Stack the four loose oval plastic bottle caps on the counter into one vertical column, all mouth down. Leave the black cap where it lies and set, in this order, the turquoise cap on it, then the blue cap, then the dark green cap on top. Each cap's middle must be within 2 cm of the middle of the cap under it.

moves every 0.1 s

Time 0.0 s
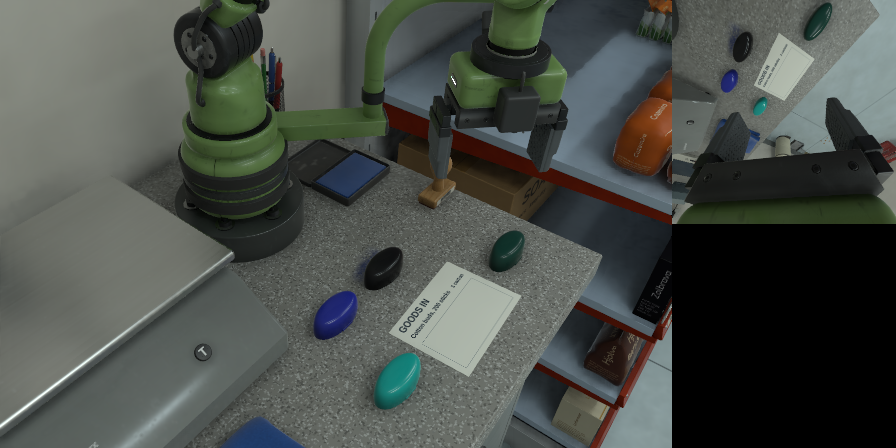C542 R541593377500600500599500511094

R500500500500500500493
R499500499500501500500
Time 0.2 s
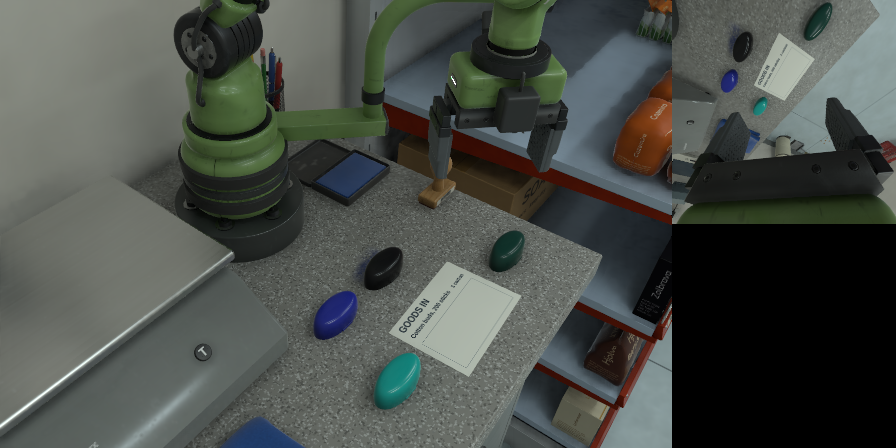C542 R541593376500600500599500511087

R498500497500502500487
R494502492500506500500
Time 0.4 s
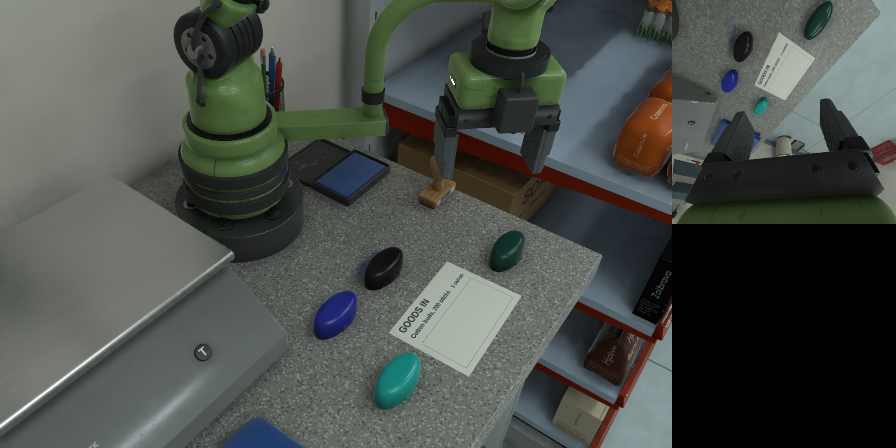C542 R540593376500600500600500510081

R489505485500511500493
R484514477500516500500
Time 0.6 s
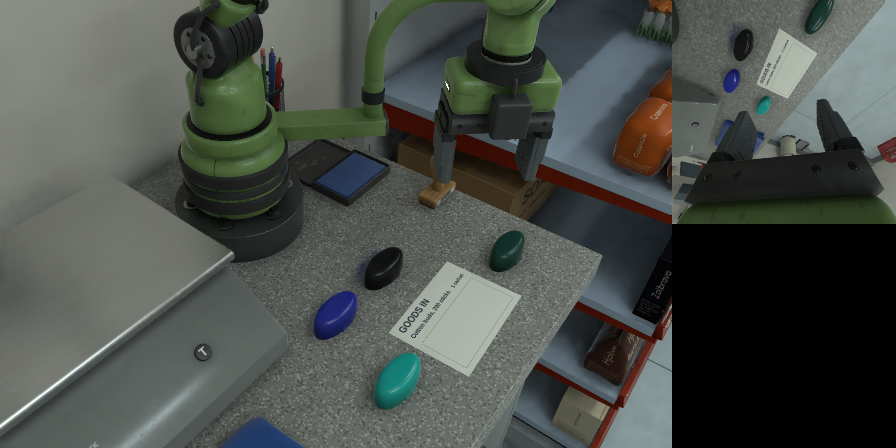C542 R538594374500600500600500503074

R480525472500520500494
R479535469500522500500
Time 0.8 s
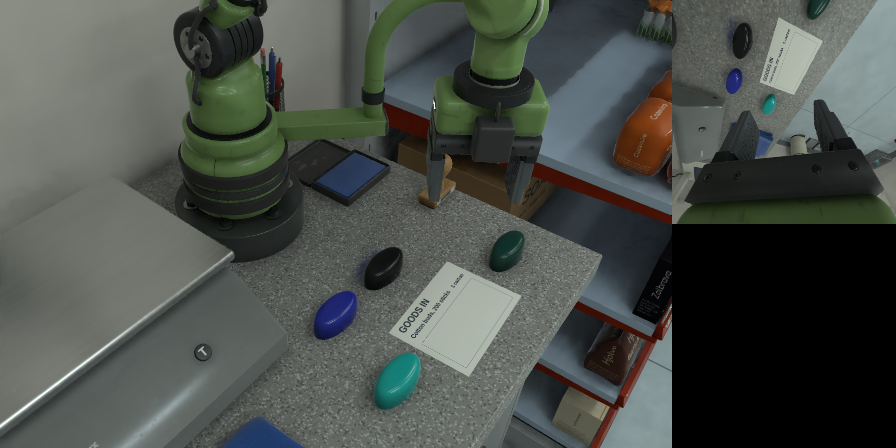C542 R535598369500600500600500492068

R478541469500523500500
R477544469500523500500
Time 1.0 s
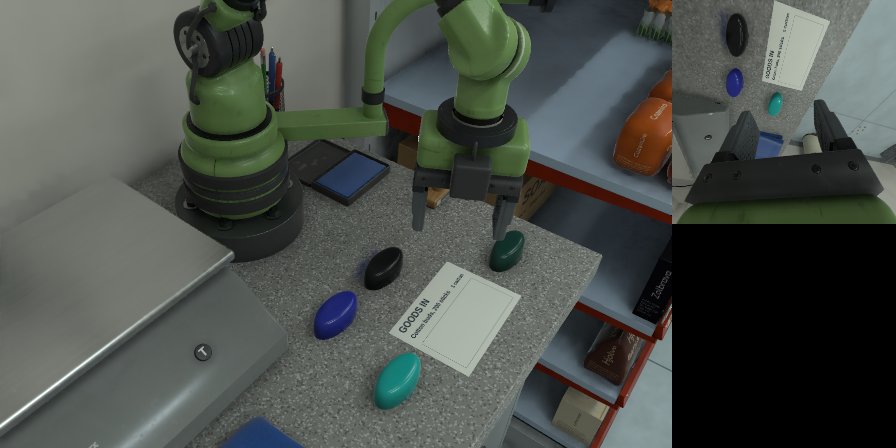C542 R532605364500600501598500479068

R477545469500523500500
R477545469499523501500
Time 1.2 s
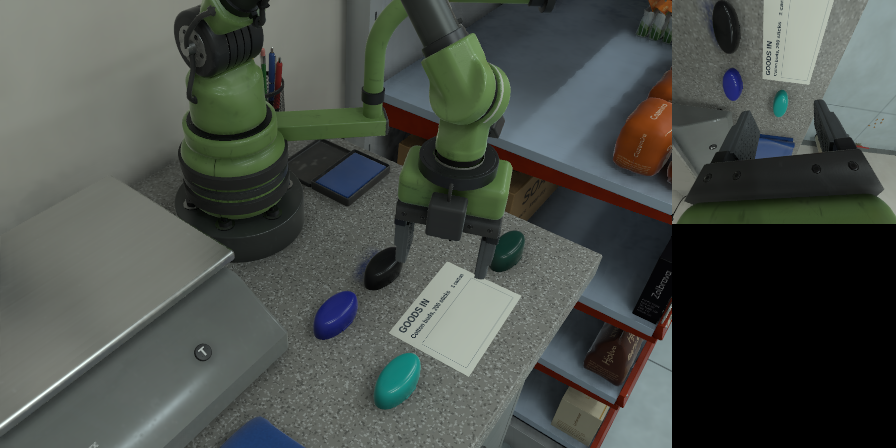C542 R528612359500600501594500467068

R477545468499523501500
R478544469499522500500
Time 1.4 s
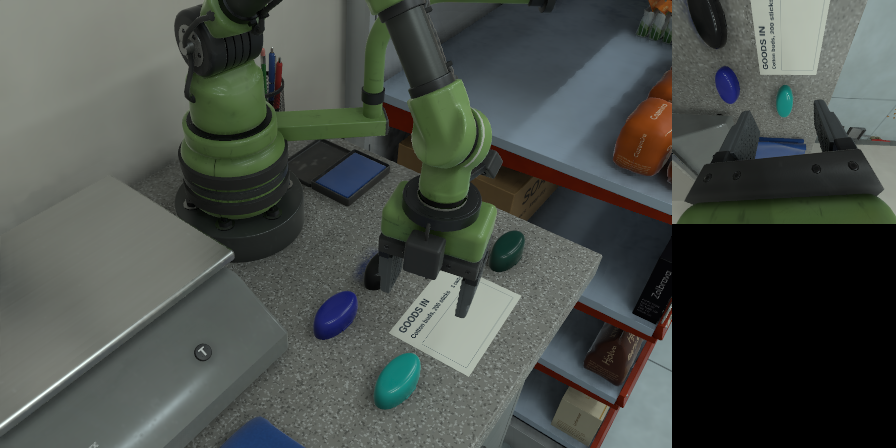C542 R524619354500600500589500455068

R480542471500521500500
R484535477500517500500
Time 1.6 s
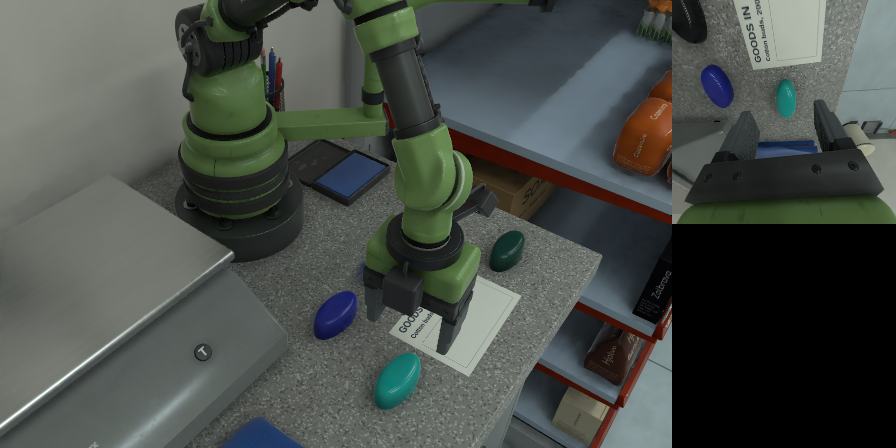C542 R522625350500600500585500447068

R489525484499512500500
R494515491499507500500
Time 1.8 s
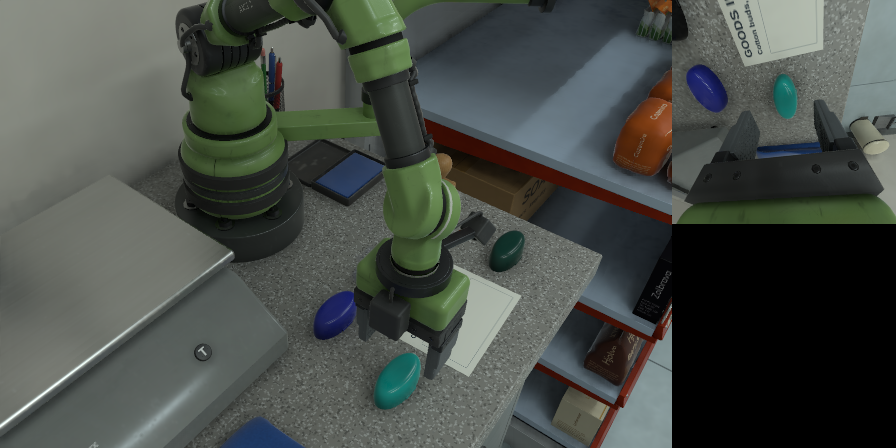C542 R519630347500600501580500440068

hold
hold
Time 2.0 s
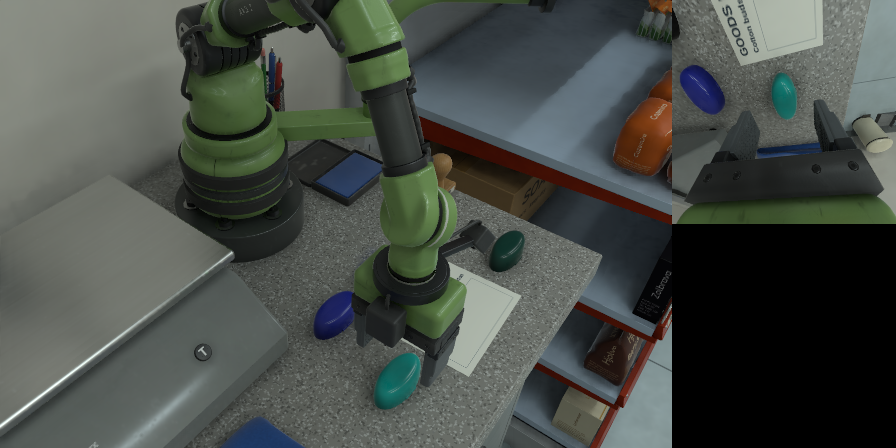C542 R519631346500600500578500438068

hold
R500502500
R499510499
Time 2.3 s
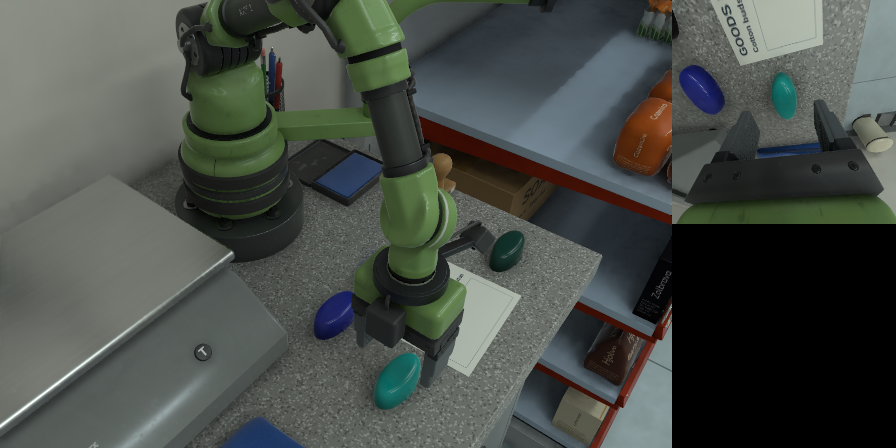C542 R519631346500600500578500438068

R499521499
R499529499
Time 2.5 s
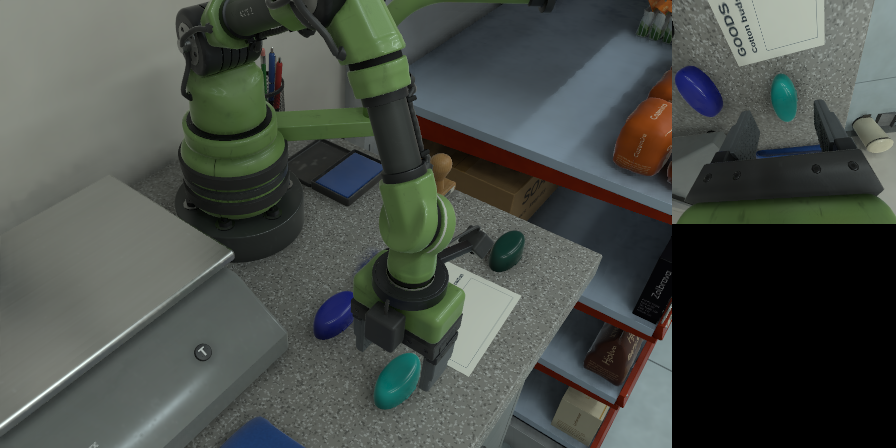C542 R519634346500600500578500438068

R500531499500500500485
R500525500
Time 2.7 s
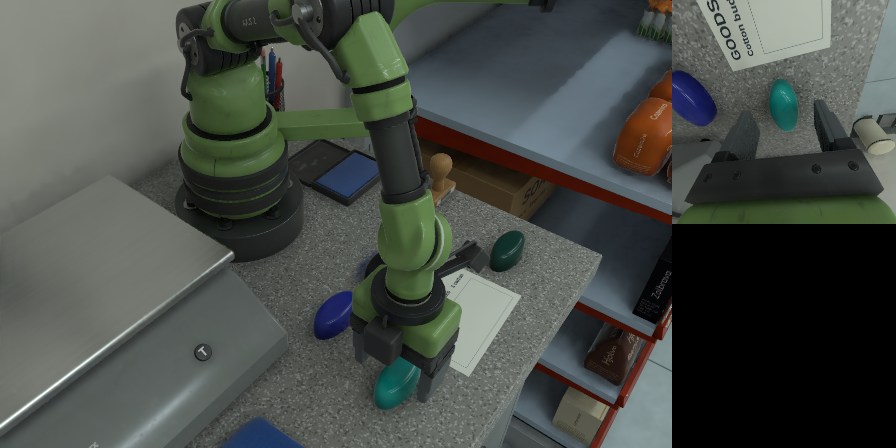C542 R519639346500600500578500438062

R500518500
hold
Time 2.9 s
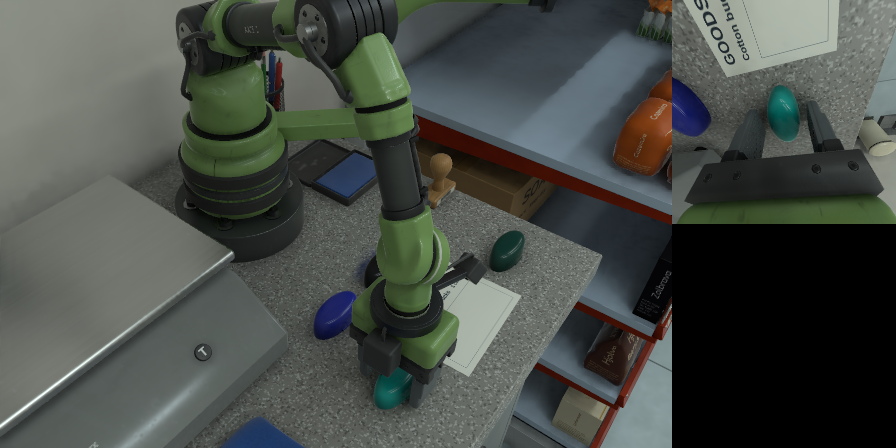C542 R519643346500600500578500438053

hold
R500501500
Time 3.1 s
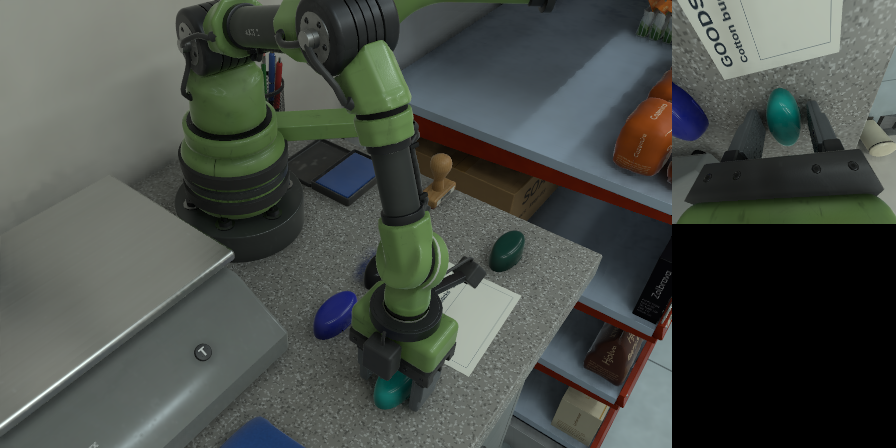C542 R519644346500600500578500438053

R500500500500500500473
hold
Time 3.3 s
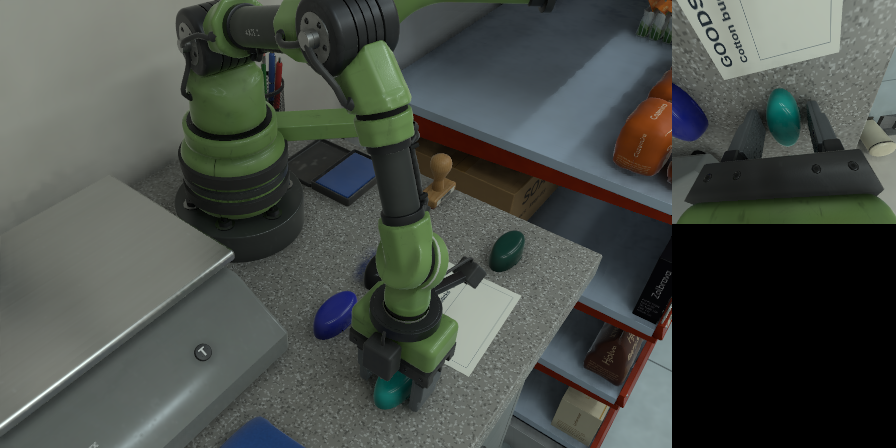C542 R519644346500600500578500438045

hold
hold
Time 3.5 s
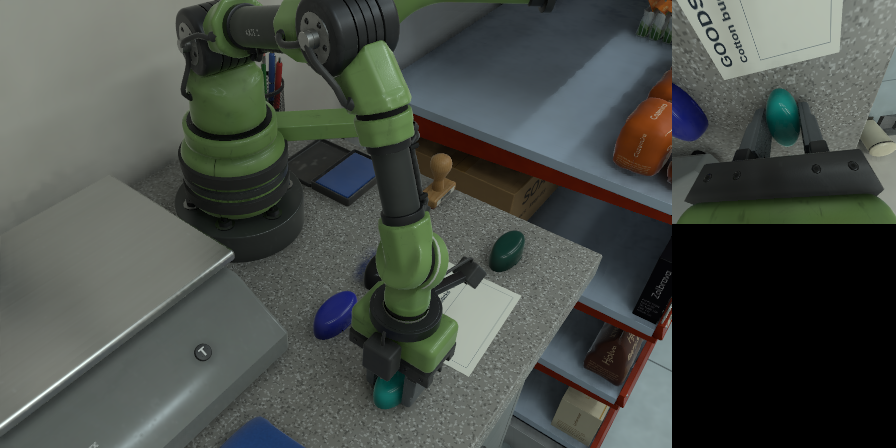C542 R519644346500600500578500438035

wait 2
R500498500
R500494500
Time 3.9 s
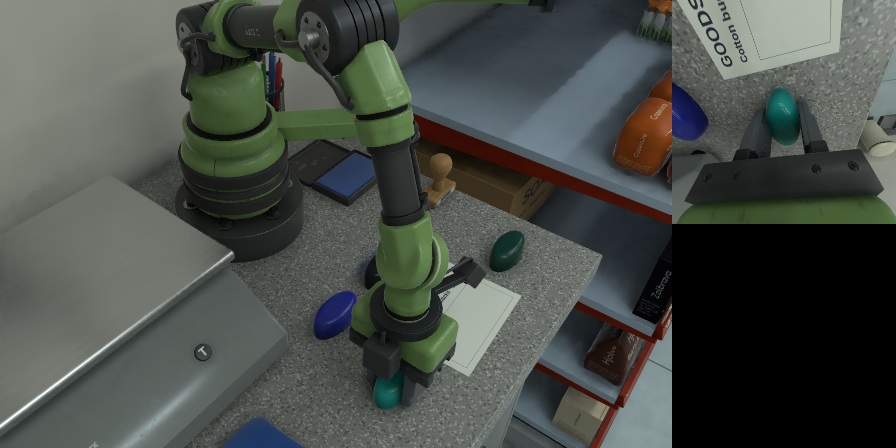C542 R519643346500600500578500438035

R500486502
R500479506
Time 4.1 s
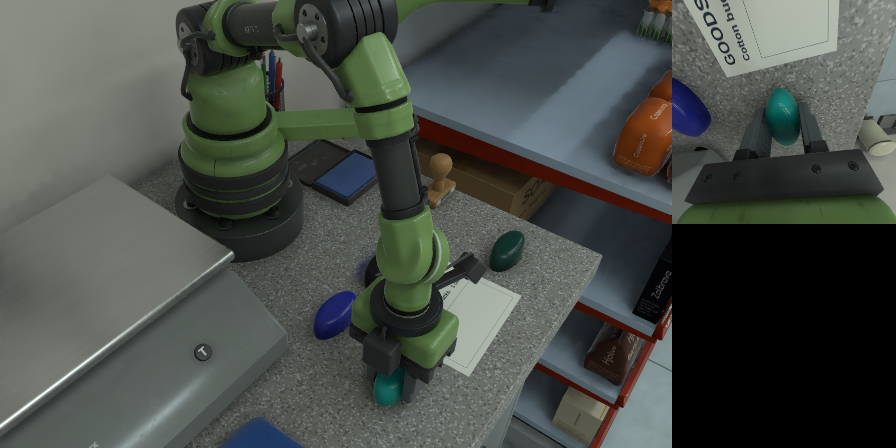C542 R518641346500600500578500438035

R500474518
R499473532
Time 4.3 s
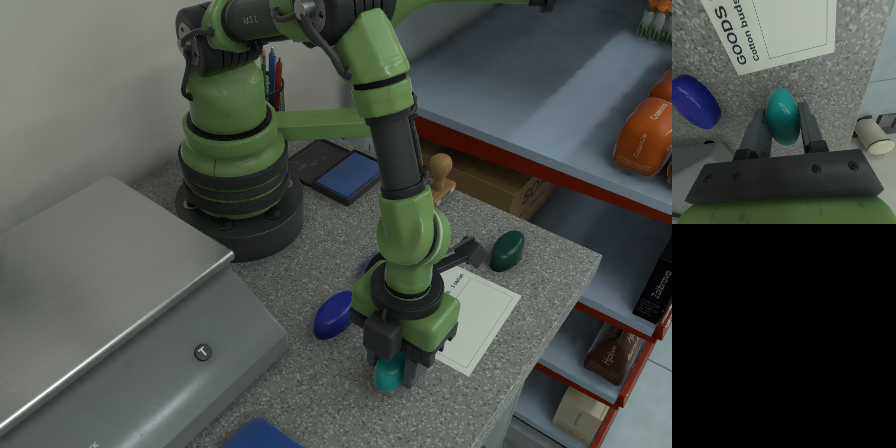C542 R519637349500600500578500438035

R499477549500501500500
R498483560
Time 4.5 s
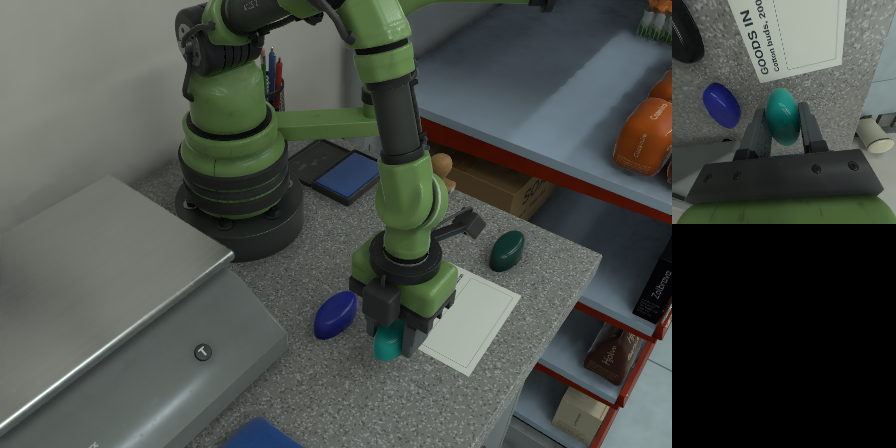C542 R518633356500600499578499438035

R498490567
R497496569
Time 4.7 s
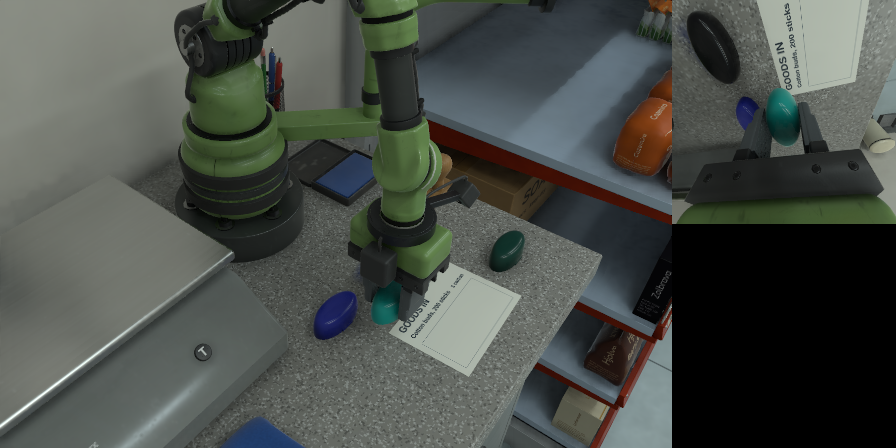C542 R518631367500600499578499437035

R497499567
R497500561
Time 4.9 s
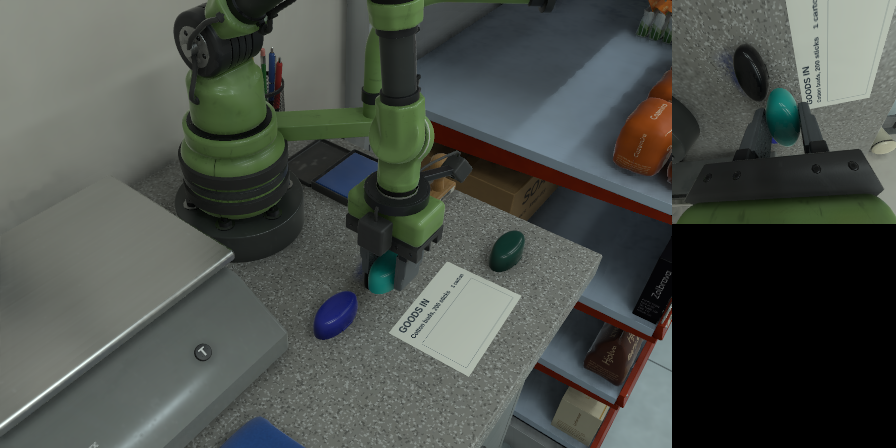C542 R518631378500600499578499437035

R498500546
R499500531
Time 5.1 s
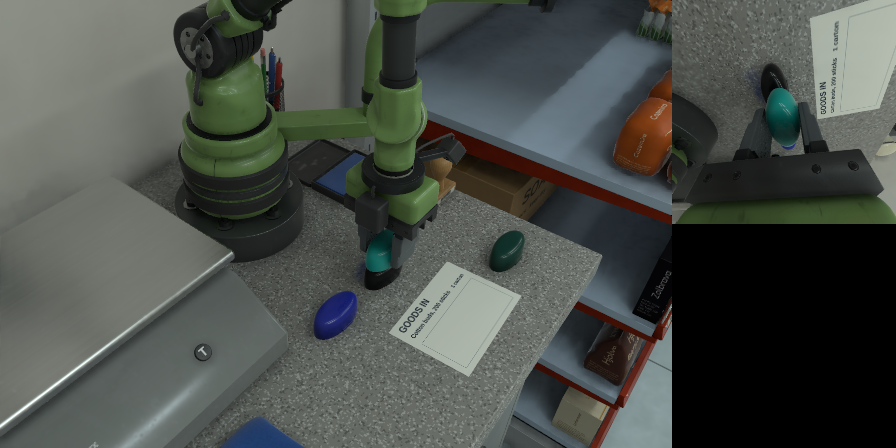C542 R518631384500600499578499437035

R499501516
hold
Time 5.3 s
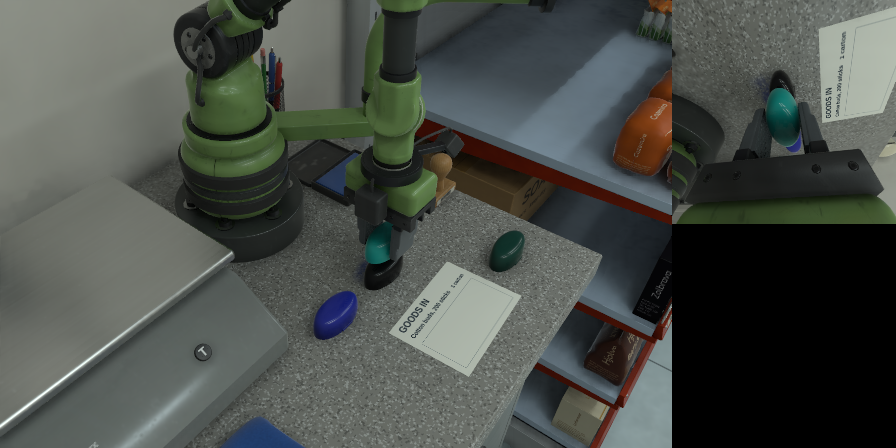C542 R517631388500600500578500437035

hold
hold
hold
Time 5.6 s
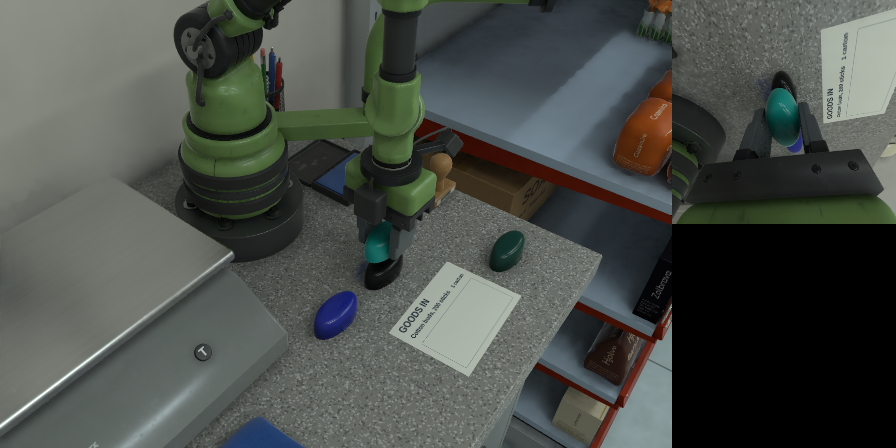C542 R517631388500600500578500437035

R501505500
R501510500
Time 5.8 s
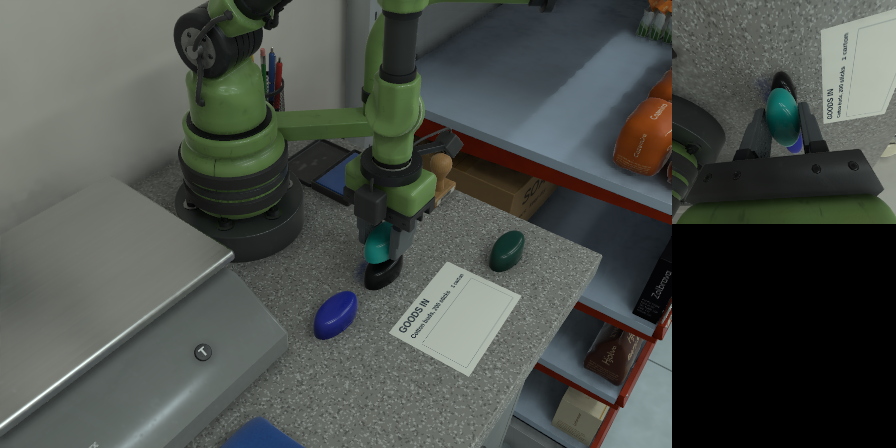C542 R517632388500600500578500437035

R501514501
R500515500
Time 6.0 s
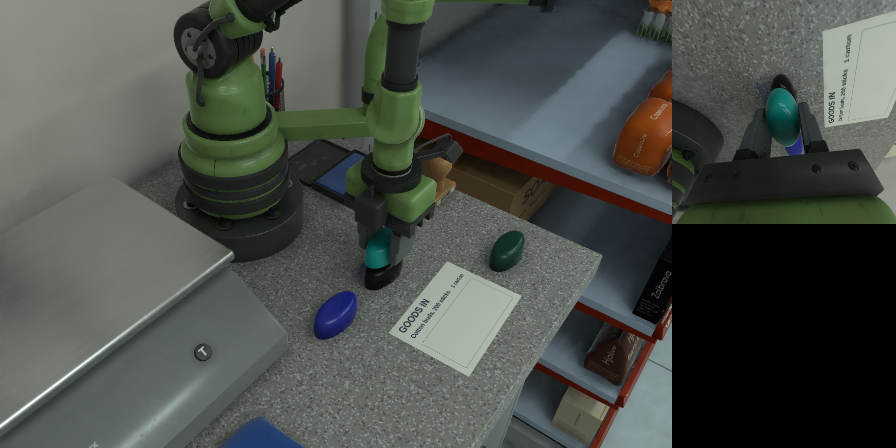C542 R518634388500600500578500437035

R500512500500499500500
R500509500
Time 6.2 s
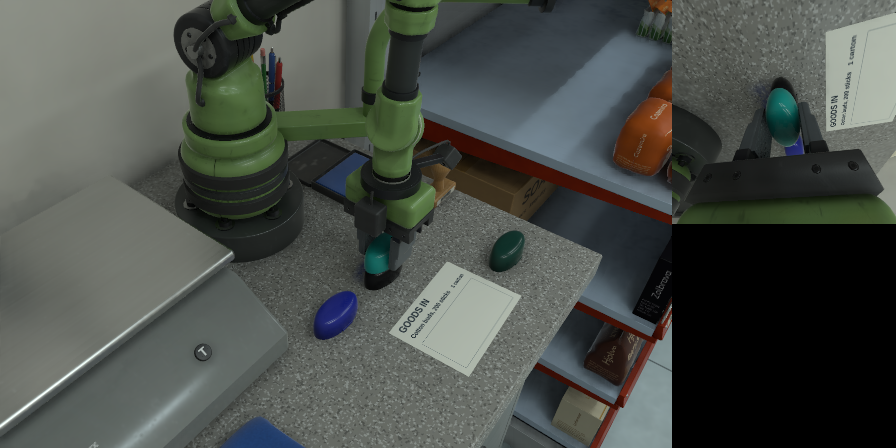C542 R518636388500600500578500438035

hold
R500502500500500500533
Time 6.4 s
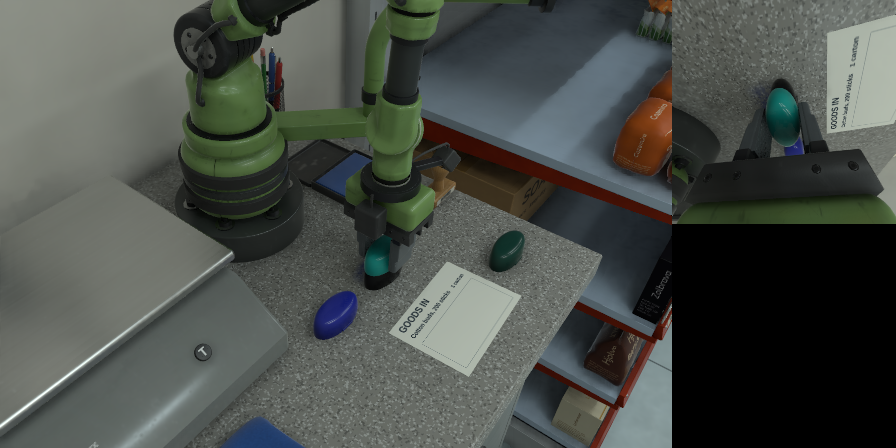C542 R518637388500600500578500438035

hold
hold
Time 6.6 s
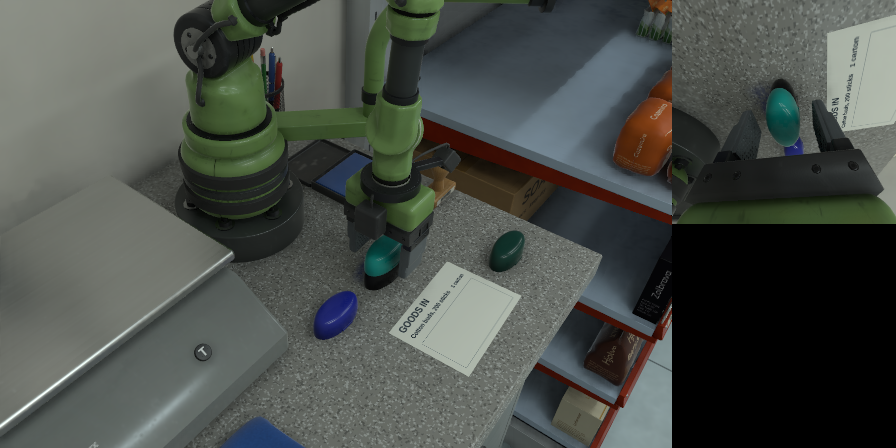C542 R518637388500600500578500438068

hold
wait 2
R500493500
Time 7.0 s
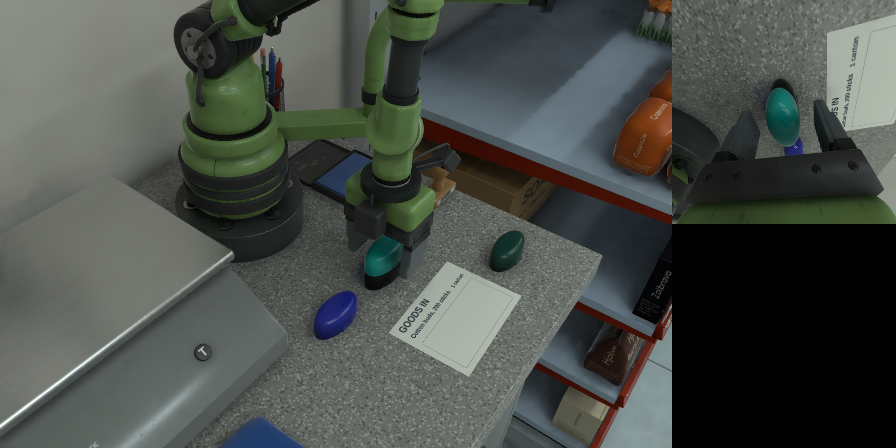C542 R518637388500600500578500438068

R499486499
R495477495
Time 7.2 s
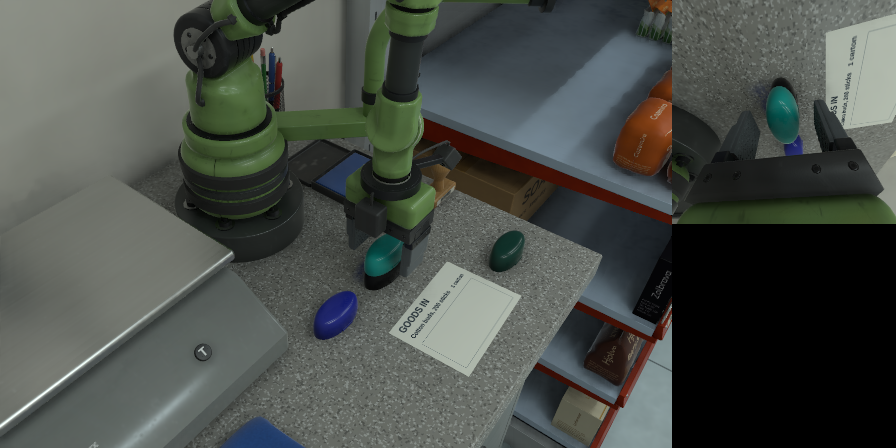C542 R518636388500600500578500438068

R490473487
R480478475
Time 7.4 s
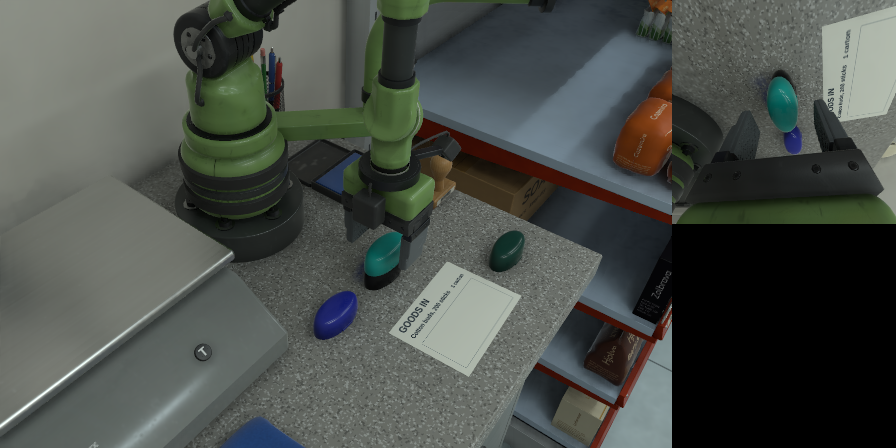C542 R516631387500600500578500438068

R471487463
R465498456
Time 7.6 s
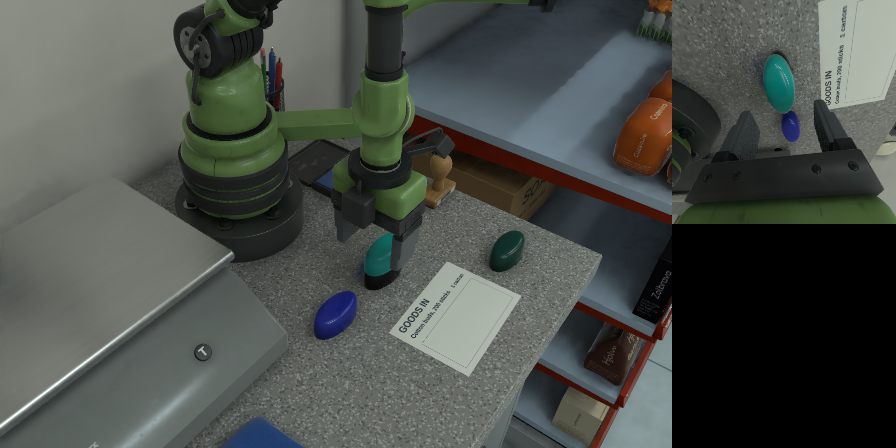C542 R513628382500600500578500438068

R464505456
R472508466
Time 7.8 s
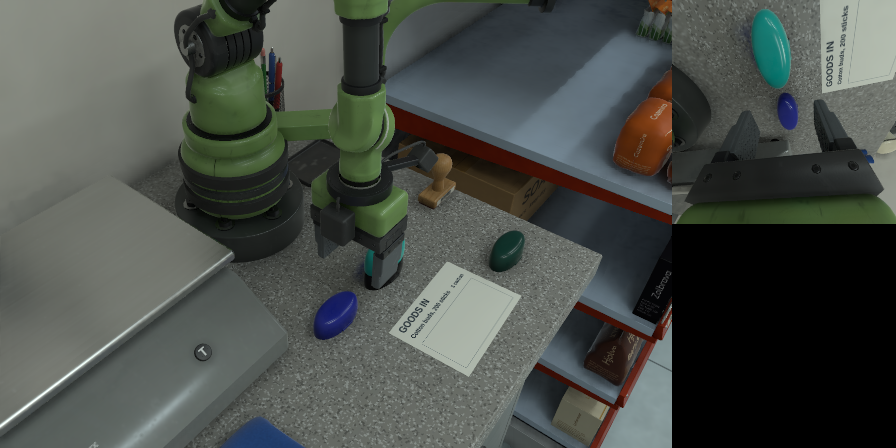C542 R507629375500600500578500438068

R481509477
R491506488
